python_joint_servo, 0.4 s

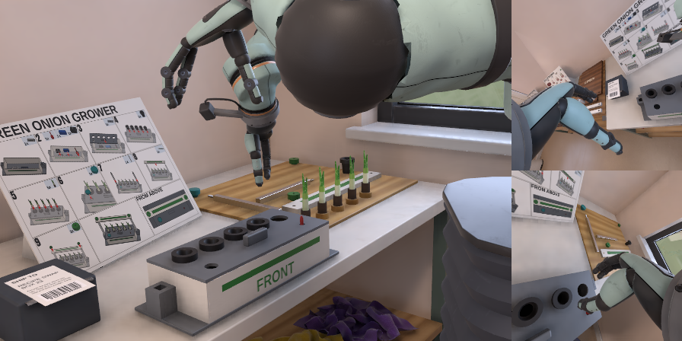R joints 94 41 -102 96 -130 114 -60, 452 -169 160, -6 8 -99, 5 -100 -9, 51, tips 13 8 105, 20 71 105, 6 71 105. L joints 71 48 -43 119 103 -131 119, 457 117 334, 0 0 -100, -100 0 0, 81, tips 13 10 103, 18 -89 104, 3 -90 105. Torso joints 359. Base. Camera 294 807 421, 16 -96 -25, -99 -16 -5
right.servo_j([1.648, 0.713, -1.782, 1.667, -2.267, 1.994, -1.039])
right.gripper.move(0.051)
right.move_thumb(0.013, 0.008, 0.105)
right.move_index(0.020, 0.071, 0.105)
right.move_middle(0.006, 0.071, 0.105)
left.servo_j([1.246, 0.837, -0.754, 2.083, 1.805, -2.287, 2.075])
left.gripper.move(0.081)
left.move_thumb(0.013, 0.010, 0.103)
left.move_index(0.018, -0.089, 0.104)
left.move_middle(0.003, -0.090, 0.105)
torso.move(0.359)
base.move(0.000, 0.000, 0.000)

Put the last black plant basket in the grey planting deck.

right.servo_j([1.603, 1.082, -1.751, 1.869, -2.237, 1.847, -1.232])
right.gripper.move(0.050)
right.move_thumb(0.013, 0.007, 0.105)
left.servo_j([1.251, 0.839, -0.753, 2.082, 1.810, -2.288, 2.076])
torso.move(0.357)
